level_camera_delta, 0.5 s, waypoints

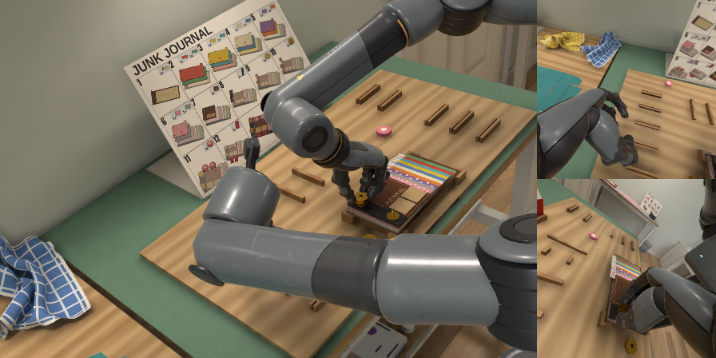R 63 708 852, 0 100 1, 87 -1 49, 16, tips 17 29 124, 25 60 124, 6 62 124, -14 43 56. L -108 639 674, 42 78 47, 90 -39 -17, 18, tips 17 -22 107, 26 -70 109, 6 -44 75, -13 -40 67. Base. Camera 1581, -9 61 79, 99 14 0

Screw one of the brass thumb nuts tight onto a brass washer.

R502500498499580501485t502520494i499490496m500493497r500499500 L501499500500500500501t500500500i500500500m500500499r500500500 B500500500
